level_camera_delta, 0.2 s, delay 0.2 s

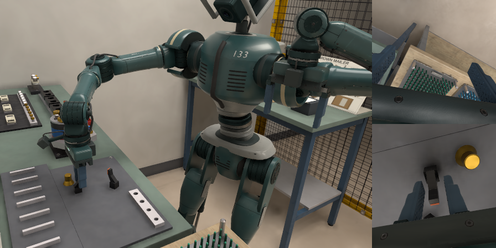R -276 501 749, 0 100 0, -55 0 83, 30. L 264 234 667, 0 100 0, 77 0 -64, 110. Base. Camera 536, 2 38 93, 100 -6 0

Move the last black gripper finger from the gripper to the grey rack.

R500472499500499500500 L500500500 B500500500
